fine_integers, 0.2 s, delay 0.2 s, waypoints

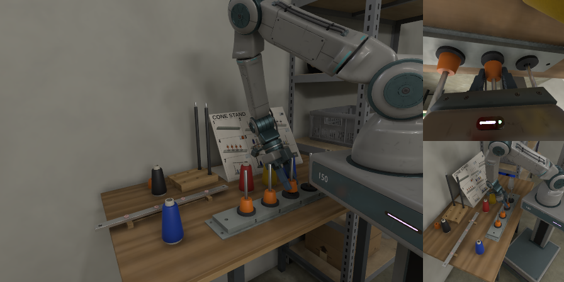R 151 -250 61, -28 43 -86, -83 -55 0, 38. Base. Camera 534 410 392, -18 -96 -23, -98 20 -5
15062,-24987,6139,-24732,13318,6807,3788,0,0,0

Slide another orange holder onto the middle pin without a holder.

15066,-24975,5577,-24835,13194,6794,2794,18,-1,10
